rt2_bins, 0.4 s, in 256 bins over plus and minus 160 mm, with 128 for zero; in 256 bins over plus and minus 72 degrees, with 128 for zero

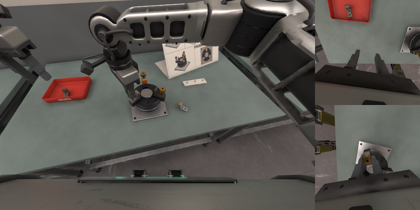R 376 104 997, -1 -1 -100, 79 62 -1, 24. L 369 369 1083, 0 0 -100, -1 -100 0, 45. Base. Head 0 55. Camera 112 0 1295, 57 0 -82, 0 -100 0

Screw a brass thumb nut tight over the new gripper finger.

0 128 128 128 128 128 110 209 128 128 128 128 128 128 152 128 128 128 128 128
